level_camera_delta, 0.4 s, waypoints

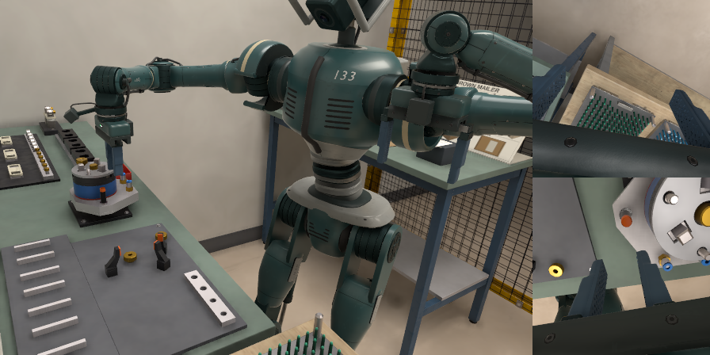R -341 393 971, 0 100 0, -60 0 80, 33. L 264 234 668, 0 100 0, 77 0 -64, 110. Base. Camera 536, 2 38 93, 100 -6 0

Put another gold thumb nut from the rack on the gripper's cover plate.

R592557439500448500500 L500500500 B500500500
